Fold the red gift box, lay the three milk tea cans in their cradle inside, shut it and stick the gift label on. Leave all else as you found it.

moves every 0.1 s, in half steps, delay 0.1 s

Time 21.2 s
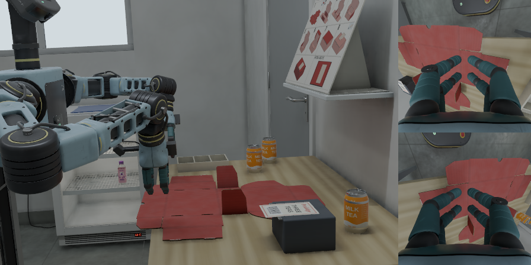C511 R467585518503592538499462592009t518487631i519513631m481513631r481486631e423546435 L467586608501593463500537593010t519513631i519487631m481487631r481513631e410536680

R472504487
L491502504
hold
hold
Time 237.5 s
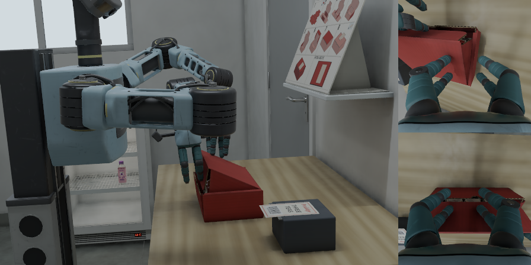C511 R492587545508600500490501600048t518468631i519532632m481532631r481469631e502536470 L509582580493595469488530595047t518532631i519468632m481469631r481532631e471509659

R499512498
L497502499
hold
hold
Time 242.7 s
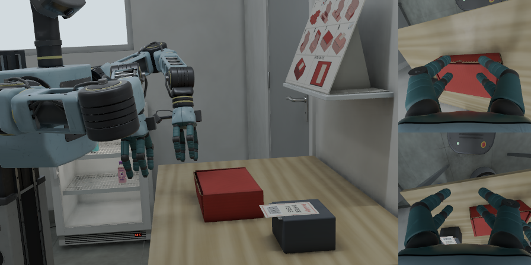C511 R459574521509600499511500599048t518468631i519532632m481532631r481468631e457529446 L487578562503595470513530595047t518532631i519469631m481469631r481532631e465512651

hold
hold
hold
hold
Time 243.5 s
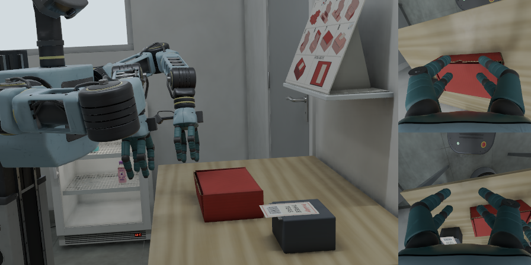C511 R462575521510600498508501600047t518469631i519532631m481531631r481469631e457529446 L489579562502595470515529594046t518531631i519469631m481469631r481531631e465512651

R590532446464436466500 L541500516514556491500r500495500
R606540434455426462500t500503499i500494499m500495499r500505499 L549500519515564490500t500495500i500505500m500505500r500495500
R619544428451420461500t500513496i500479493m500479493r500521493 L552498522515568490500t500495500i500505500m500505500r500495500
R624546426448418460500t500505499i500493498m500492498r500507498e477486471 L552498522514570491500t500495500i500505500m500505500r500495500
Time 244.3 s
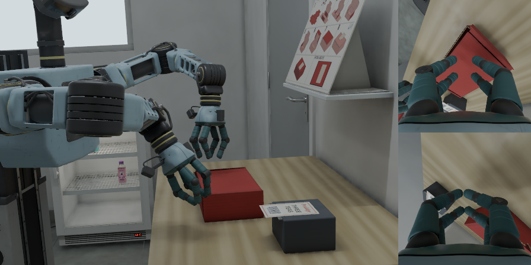C511 R498589502555581481446553565006t518487629i519509627m481510628r481490628e453528440 L504579569494599485576514563024t518520631i519480631m481480631r481520631e472512645

R589520460452414459500 L551500522511572499500t500496500i500504500m500505500r500495500
R583496441453416456500r500498501 L549498523509572500500t500496500i500504500m500505500r500495500
R569476430458428458500 L543498520508564503500t500496500i500504500m500505500r500495500
R554470432465442464500 L536496514505552502500t500496500i500504500m500505500r500495500
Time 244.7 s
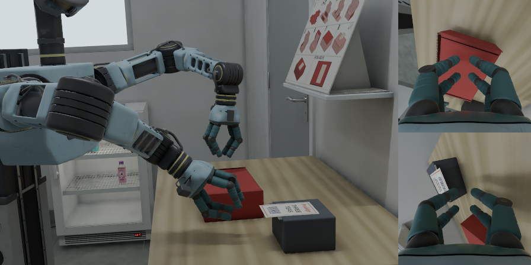C511 R515591494581559496442580514021t518481631i519519631m481518631r481481631e444526432 L514579574488599495596513523013t518514631i519485631m481486631r481513631e477512638

R530476452477462475500e441504459 L521498508504534503500t500496500i500504500m500505500r500495500
R515484475 Lt500496500i500504500m500505500r500495500
R505492491 L502500504502506499500t500495500i500504500m500505500r500495500
Lt500495500i500504500m500505500r500495500
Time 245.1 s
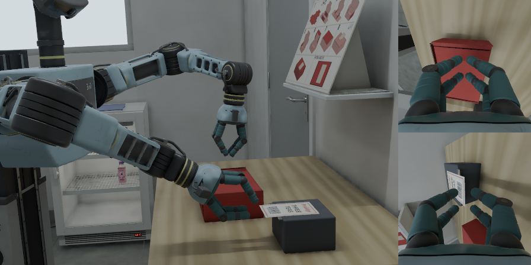C511 R520588488586550504450586497021t518481631i519519631m481518631r481481631e437527427 L517579575486599499599514509003t518509631i519490631m481492631r481508631e478513636

Lt500495500i500504500m500504500
Li500504500
Lt500497498i500504498m500506497r500494497
R500502500499500498500 Lt500487493i500521489m500522488r500477487
R515512504500500496500 Lt500476484i500535474m500536472r500463472
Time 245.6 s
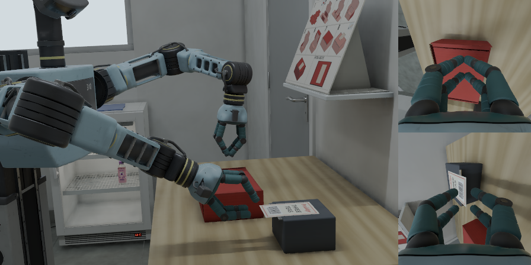C511 R520588488586550504450587497021t518481631i519519631m481518631r481481631e437527427 L517579575487599499599513509000t518505631i519493631m481494631r481506632e478513636

R533522504501500493500 Lt500470478i500542462m500543460r500456459
R542524504501500493500
R541520503 Li500541463
R529512501 Lr500458460
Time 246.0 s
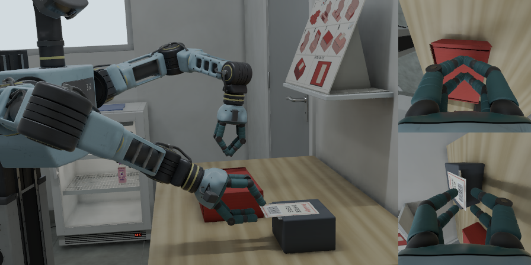C511 R525591488588547504453588497021t518481631i519519631m481518631r481481631e441530429 L517579575487599499599513509000t518503629i519494630m481495631r481504631e478513636

R520506500 L497498499
hold
hold
hold
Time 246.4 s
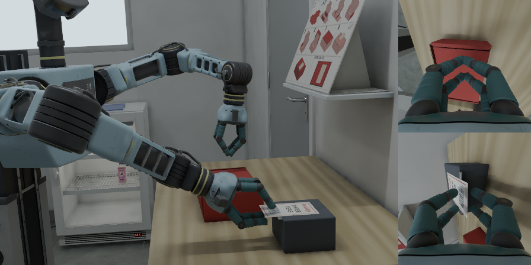C511 R529593488588547504453588497021t518481631i519519631m481518631r481481631e442530431 L517579575487599499599513509000t518503629i519494630m481495631r481504631e478513636

hold
Rt500504500i500496500m500496500r500505500
hold
Rt500504500i500496500m500495500r500505500
Rt500504500i500496500m500495500r500505500
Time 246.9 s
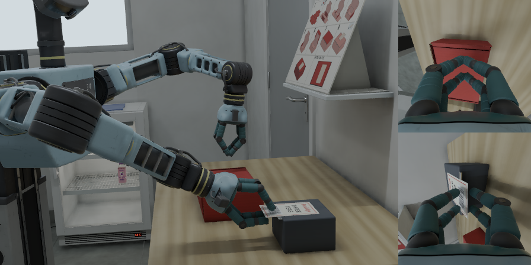C511 R529593488588547504453588497014t518485631i519515631m481515631r481485631e443530431 L517579575487599499599513509000t518503629i519494630m481495631r481504631e478513636

Rt500504500i500496500m500496500r500505500
Rt500504500i500496500m500495500r500505500
Rt500504500i500496500m500495500r500505500
Rt500504500i500496500m500495500r500505500
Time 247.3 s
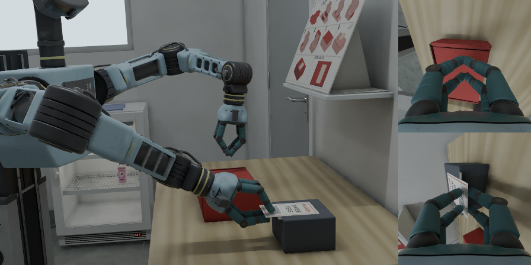C511 R529593488588547504453588497005t518490631i519511631m481509631r481491631e443530431 L517579575487599499599513509000t518503629i519494630m481495631r481504631e478513636

Rt500504500i500496500m500495500r500505500
Rt500504500i500496500m500500499r500500499
Rt501500500i500499500m500498499r500502499
Rt500503498i500494497m500492496r500508496
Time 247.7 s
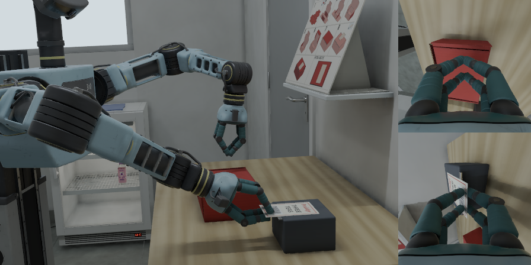C511 R529593488588547504453588497000t518493631i519509631m481509631r481492631e442530431 L517579575487599499599513509000t518503629i519494630m481495631r481504631e478513635

Rt500506497i500489495m500487495r500513495
Rt500508496i500488494m500486494r500514494
hold
Ri500490495
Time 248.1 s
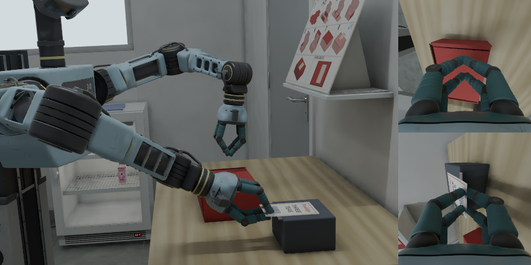C511 R529593488588546505454589497000t518493630i519507630m481506631r481493631e442530431 L517579575487599499599513509000t518503629i519494630m481495631r481504631e478513635

R498498501
R498490501
R498480501
R500464500
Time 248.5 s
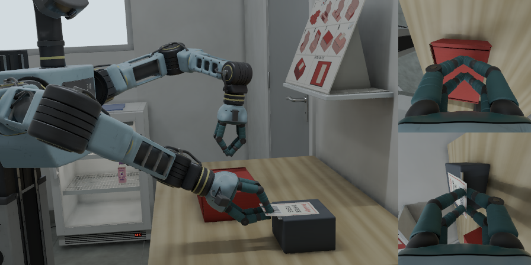C511 R529592488588547505454588497000t518494630i519506630m481506631r481494631e442529430 L517579575487599499599513509000t518503629i519494630m481495631r481504631e478513635

R500450500
R500430500
R501416502
R503402501e486448498
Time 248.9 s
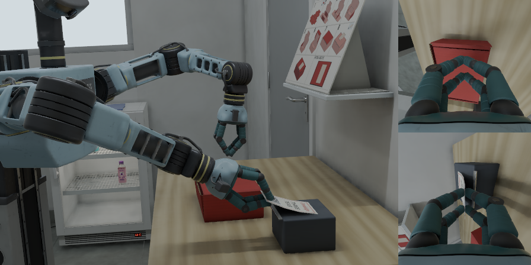C511 R529582488588547505453588497000t518494630i519506630m481506631r481494631e440525429 L517579575487599499599513509000t518503629i519494630m481495631r481504631e478513636

R500400509e487446502
R484426545497500499500e513454518
R463458591495500498500
R448482624493500499500
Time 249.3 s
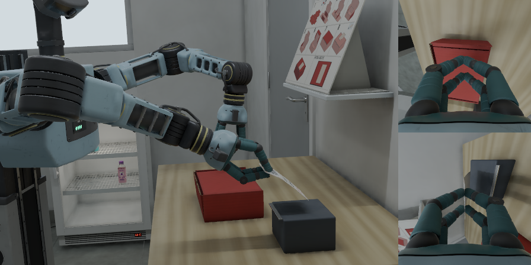C511 R527569494588546504454589496000t518494630i519506630m481506631r481494631e441517431 L517579575487599499599513509000t518503629i519494630m481495631r481504631e478513635

R444492638496498500500
R440494639499496503500
R440494639503494505500
R441496637504496505500
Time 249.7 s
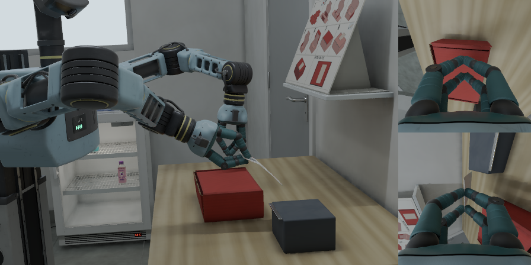C511 R519568514588547504453588494000t518494630i519506630m481506631r481494631e451515441 L517579575487599499599513509000t518503629i519494630m481495631r481504631e478513635

R443500636504496505500e566498610
R446506638
R449510639
R456512627501498502500
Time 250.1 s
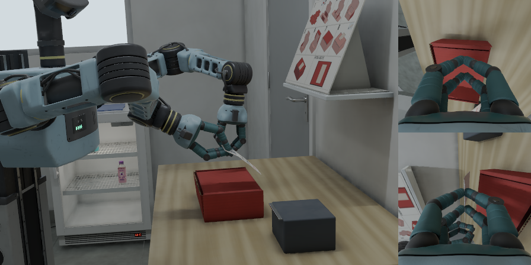C511 R510568537587549506451587495000t518494630i519506630m481506631r481494631e463515459 L517579575487599499599513509000t518503629i519494630m481495631r481504631e478513635

R466510605
R478506566503498501500
R489502532
hold
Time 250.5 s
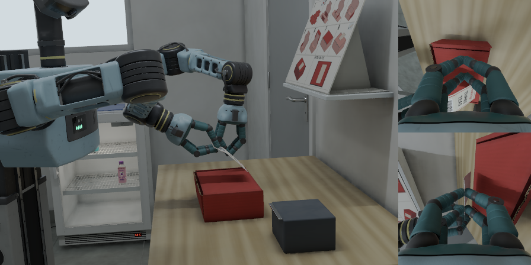C511 R505570554586550507450587495000t518494630i519506630m481506631r481494631e468518478 L517579576487599499599513509000t518503629i519494630m481495631r481504631e478513635

hold
hold
hold
R502518477499500503500 L500500480499502498500
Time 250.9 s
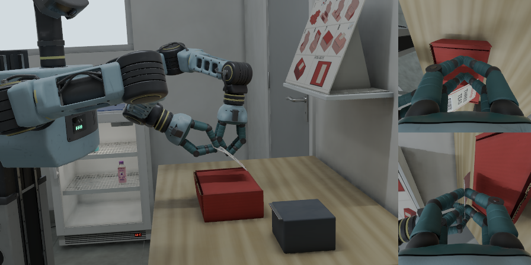C511 R505570554586550508450587495000t518494630i519506630m481506631r481494631e468518479 L517579575487599499599513509000t518503629i519494630m481495631r481504631e478513635

R504536458499500507500 L499502461500502496500
R499546456500500509500 L499504456499502494500
R488548470500500509500 L498506463501502493500
R479548488499500507500 L499508465500502491500
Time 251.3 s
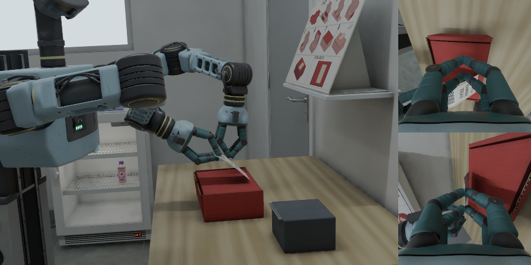C511 R505576548584553507447585495000t518494630i519506630m481506631r481494631e468520474 L518579569490599499599510508000t518503629i519494630m481495631r481504631e480513632

R474548497499500507500 L500512458500500491500
R478544500499500512500 L510520442501500488500
R484540499500500518500t500506498i501491496 L519528429501500488500
R490530498500500522500i501491496r501513494 L518536425500500487500e525508435
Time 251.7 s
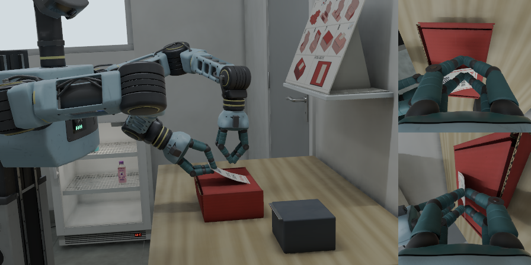C511 R502583548582557507443582494000t518494630i519506630m481506631r481494631e469523474 L519582563494600500600506508000t518503629i519494630m481495631r481504631e482513628

R493520499500500522500 L510542433500500487500e519508442
R494512501499500516500 L502540453
L499534474
L498524490
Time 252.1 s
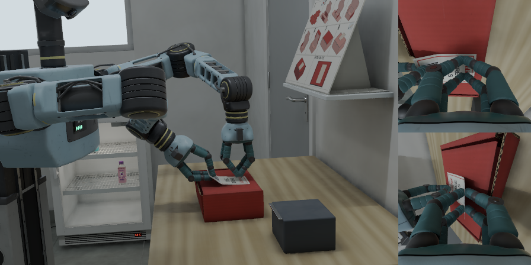C511 R501587548575566506434575494000t518494630i519506630m481506631r481494631e469525473 L521589552500600501600500508000t518503629i519494630m481495631r481504631e486514617

L496516497
L497510499t501472479
hold
L498508501
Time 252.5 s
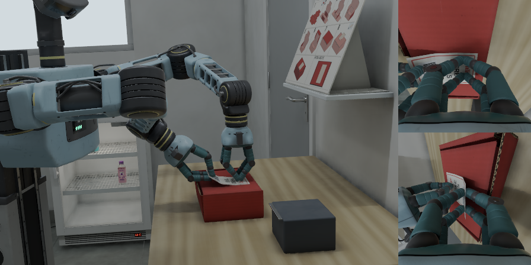C511 R501587548574567506434575494000t519494630i519506630m481506631r481494631e469525473 L521591552501600500600499508000t519503629i519494630m481495631r481504631e486515617

hold
hold
Rt500503499i500495498m500494498r500507497
Rt500499500i500501500m500500501r500499500
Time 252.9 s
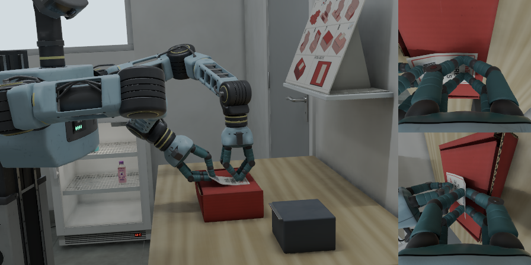C511 R501587548574567506434575494000t519494630i519506630m481506631r481494631e469525473 L521591552501600499600499508000t519503629i519494630m481495631r481504631e486515617

Rt500498500i500502500m500502500r500498500
Rt500496500i500504500m500504500r500496500
Rt500489500i500510500m500512499r500489500
Rt500488500i500512500m500516499r500487500
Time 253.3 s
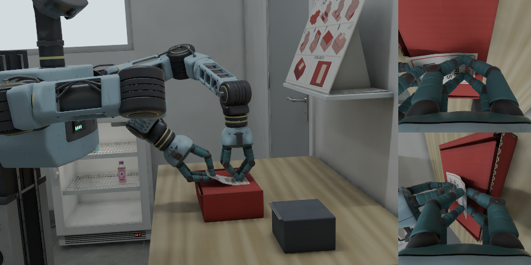C511 R501587548574567506434575494007t519488631i519511631m481511631r481489631e469525473 L521591552501600499600499508000t519503629i519494630m481495631r481504631e486515617

Rm500516499
Rm500513499
Rt500498501
hold
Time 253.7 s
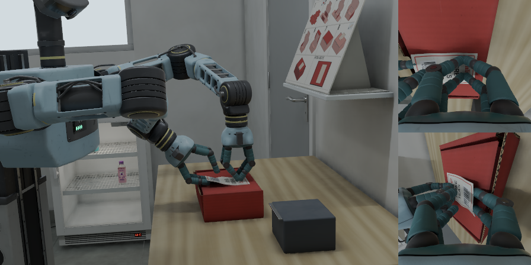C511 R502587548575566506434575494025t519480631i519520631m481523630r481479631e469525474 L521591552501600499600499508000t519503629i519494630m481495631r481504631e486515617

hold
Rm500503500
Rm500500501
Rm500499501
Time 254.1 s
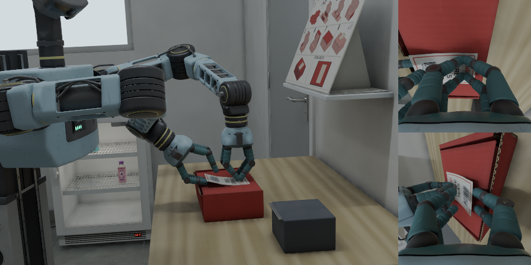C511 R501587548574567507434575493026t519479631i519521631m481526631r481479631e469525473 L521591552501600499600499508000t519503629i519494630m481495631r481504631e486515617

Rm500498501
Rm500497501
Rm500497501
Rm500497500
hold
Rm500498500
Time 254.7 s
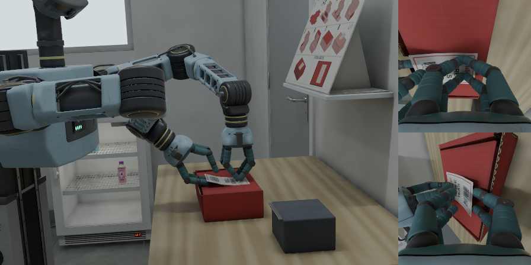C511 R501587548574567506434575493026t519479631i519521631m481521631r481479631e469525473 L521591552501600499600499508000t519503629i519494630m481495631r481504631e486515617

hold
Rm500499500
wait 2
R490498498
R481498498
R468494498
R458490496
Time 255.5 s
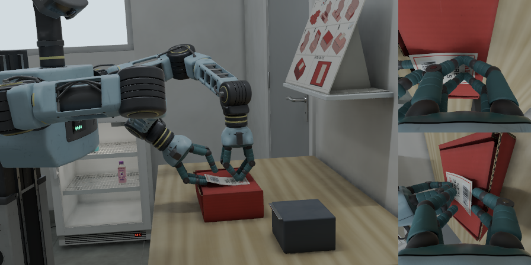C511 R499587548574567507434575493026t519479631i519521631m481521631r481479631e469525473 L521591552501600499600499508000t519503629i519494630m481495631r481504631e486515617

R445482497500500504500
R438474492500500509500
R437466466499500512500
R447456435498500514500
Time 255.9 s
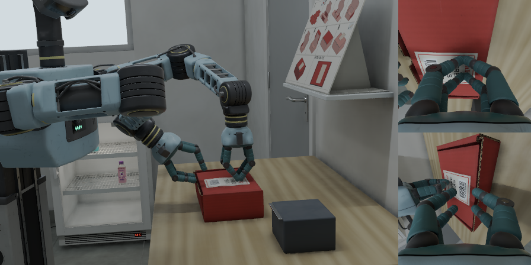C511 R490584547573568507432573493026t519479631i519521631m481521631r481479631e468523472 L521591552501600499600499508000t519503629i519494630m481495631r481504631e486515617

R468448400497502521500
R491442378498502532500
R512440366497502539500
R527442365497500546500
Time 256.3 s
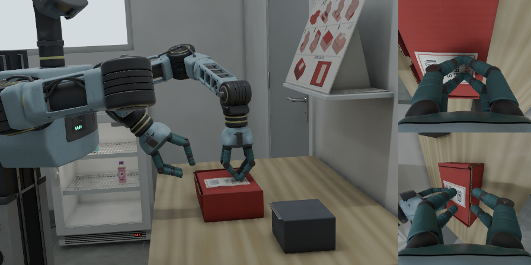C511 R485576531563578506423563493026t519479631i519521631m481521631r481479631e459518450 L521591552501600499600499508000t519503629i519494630m481495631r481504631e486515617

R538450371497500546500e403482389
R544458384498500543500e422494420
R533472420499500529500e452498454
R519484456
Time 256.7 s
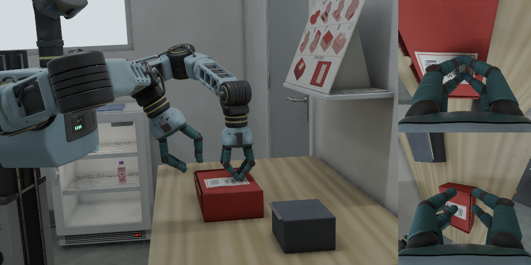C511 R490569513544590504411544491026t519479631i519521631m481521631r481479631e447516437 L521591552501600500600499508000t519503629i519494630m481495631r481504631e486515617

hold
hold
hold
hold
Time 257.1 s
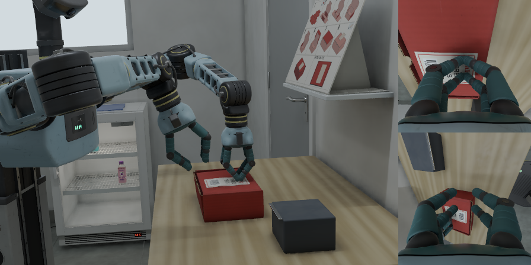C511 R493567507538592504408538491026t519479631i519521631m481521631r481479631e444516434 L521591552501600500600499508000t519503629i519494630m481495631r481504631e486515617

L503506501
L512506501
L520504500
L523504498
L518504491
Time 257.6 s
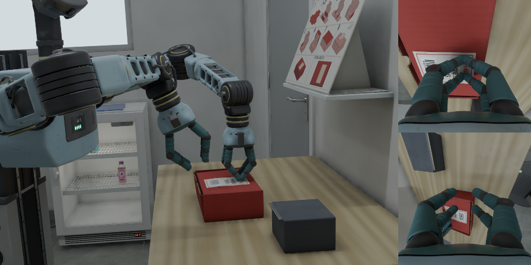C511 R493567507538592504408538491026t519479631i519521631m481521631r481479631e444516434 L523591552501600500600499508000t519503629i519494630m481495631r481504631e487516615

L511504481
L500504478
L492504477
L474504483
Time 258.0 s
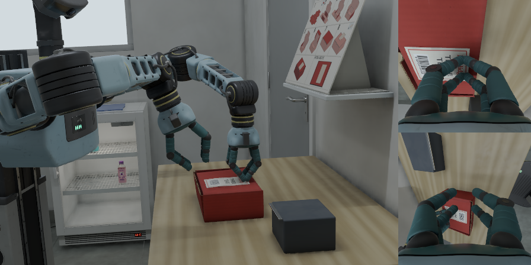C511 R493567507538592504408538491026t519479631i519521631m481521631r481479631e444516434 L525591549501600500600499508000t519503629i519494630m481495631r481504631e488516612

L457504489
L444504494
L438502496
L437502497
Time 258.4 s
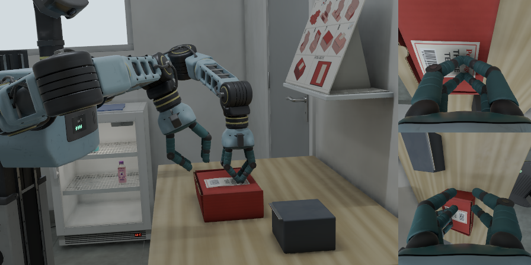C511 R493567507538592504408538491026t519479631i519521631m481521631r481479631e444516434 L519591547502600500600498508000t519503629i519494630m481495631r481504631e487515614

L437502497
L437504497
L441502497
L447502501
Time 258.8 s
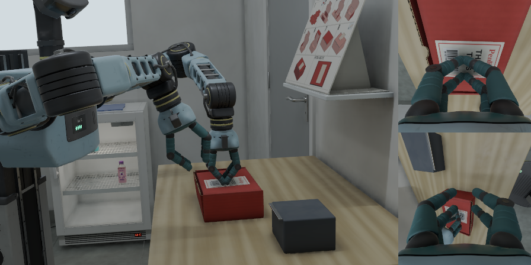C511 R493567507538592504408538491026t519479631i519521631m481521631r481479631e444516434 L509591546502600500600498508000t519503629i519494630m481495631r481504631e486513616

L458502505
L470502512
L482502522
L495502527
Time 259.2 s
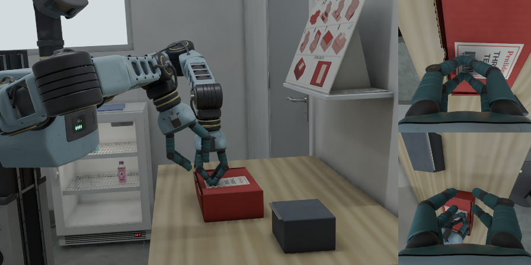C511 R493567507538592504408538491026t519479631i519521631m481521631r481479631e444516434 L503591547501600500600499508000t519503629i519494630m481495631r481504631e485512618

L508502525
L522502518
L535502512
L547502506
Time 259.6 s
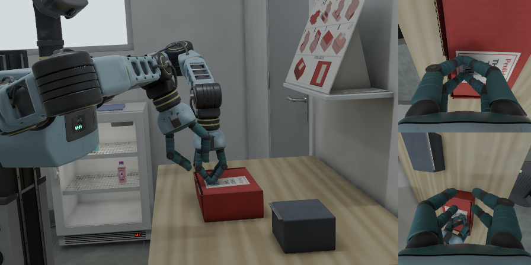C511 R493567507538592504408538491026t519479631i519521631m481521631r481479631e444516434 L503591550501600500600499508000t519503629i519494630m481495631r481504631e485513620

L555502505
L558502506
L561504507
L549504505
